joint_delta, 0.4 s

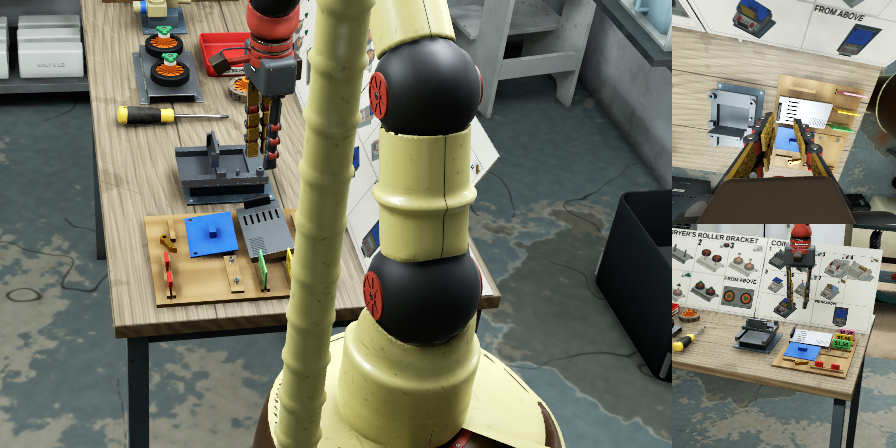R joints 12 17 23 95 0 46 85, 586 -120 142, -1 0 -100, -99 12 1, 30. Torso joints 254. Base. Camera -681 656 1113, 65 -48 -60, -53 -84 10

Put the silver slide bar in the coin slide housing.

R486529508482501479634499
